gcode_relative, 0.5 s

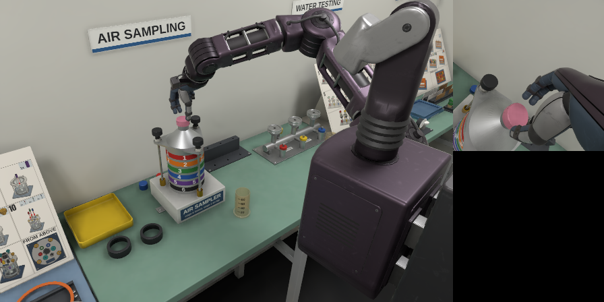R 565 -20 1077, 0 0 -100, 99 -12 0, 40, tips 12 13 105, 20 66 105, 5 66 105, -8 34 55, -18 33 50. Base. Camera -104 468 1487, 60 -59 -54, -69 -72 1

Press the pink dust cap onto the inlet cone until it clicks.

G91 G1 X0.7 Y-0.2 Z-12.2 A0.0 B0.0 C0.0 S42.1
